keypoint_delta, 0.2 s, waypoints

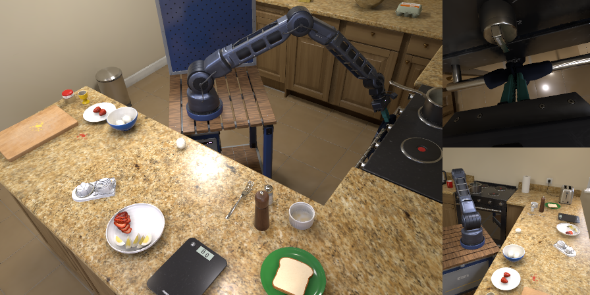R 781 1177 1463, 39 86 -32, -63 0 -78, 5. Camera 1965, -5 67 74, 100 8 0

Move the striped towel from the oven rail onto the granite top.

R500502500503500503498500496
